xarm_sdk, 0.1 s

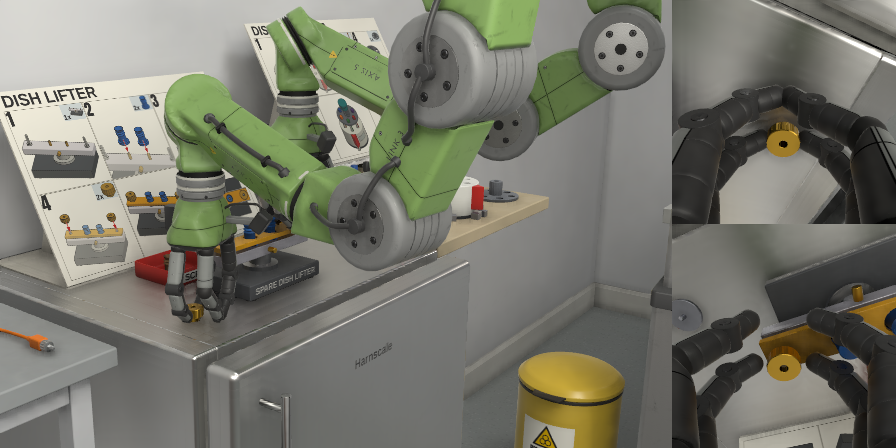R 492 -107 90, 0 0 -100, 41 91 0, 32, tips 18 -24 146, 18 24 146, -18 24 147, -18 -25 147. L 480 120 18, 0 -1 -100, -25 97 -1, 0, tips 18 4 145, 18 -6 146, -18 -17 146, -18 17 146. Base. Camera -214 927 422, 51 -82 -27, -85 -53 1
right.set_servo_cartesian([491.6, -106.7, 90.5, -179.8, 0.2, 156.1])
right.set_gripper_position(213)
right.move_thumb(18.4, -23.9, 146.3)
right.move_index(18.4, 23.7, 146.2)
right.move_middle(-18.4, 24.3, 146.9)
right.move_ring(-18.4, -24.5, 146.7)
left.set_servo_cartesian([480.3, 120.2, 17.6, -179.7, -0.2, -165.6])
left.set_gripper_position(0)
left.move_thumb(18.3, 3.7, 145.1)
left.move_index(18.4, -6.4, 145.5)
left.move_middle(-18.4, -17.5, 145.8)
left.move_ring(-18.4, 17.3, 145.8)
base.move(0.0, 0.0, 0.0)

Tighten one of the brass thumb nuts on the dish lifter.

right.set_servo_cartesian([489.6, -111.7, 90.8, -179.8, 0.2, 173.1])
right.set_gripper_position(212)
right.move_thumb(18.4, -24.0, 146.3)
right.move_index(18.4, 23.8, 146.2)
right.move_middle(-18.4, 24.4, 147.1)
right.move_ring(-18.4, -24.8, 147.0)
left.set_servo_cartesian([480.2, 120.3, 17.8, -179.7, -0.1, -165.6])
left.move_thumb(18.3, -11.3, 137.1)
left.move_index(18.4, 16.7, 132.5)
left.move_middle(-18.4, 7.4, 134.8)
left.move_ring(-18.4, -7.4, 134.9)
base.move(0.1, -0.1, 0.0)
